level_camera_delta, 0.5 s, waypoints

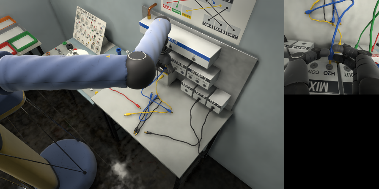R 78 946 889, 8 99 10, -76 0 65, 6, tips 0 -16 159, 15 11 161, -15 14 160. Base. Camera 1961, -5 80 60, 100 6 0

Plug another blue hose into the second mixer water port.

R503500503500500500494t500508496i500492495m500493497 B500500500
